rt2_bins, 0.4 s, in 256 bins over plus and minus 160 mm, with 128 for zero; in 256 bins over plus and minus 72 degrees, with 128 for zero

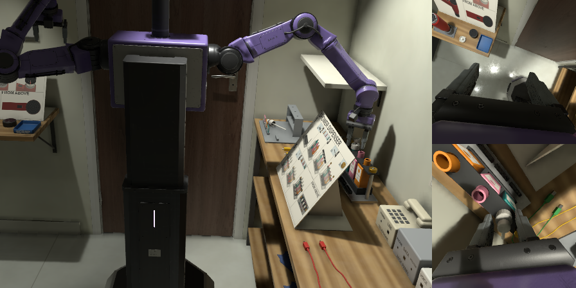R 31 -757 152, 0 0 -100, 49 87 0, 44. L 257 449 453, 41 14 -90, 19 -98 -7, 94. Base. Camera -1521 -147 828, 91 -4 -41, -2 -100 5

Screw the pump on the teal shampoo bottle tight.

0 128 128 127 128 128 130 136 128 128 128 128 128 128 0 128 128 128
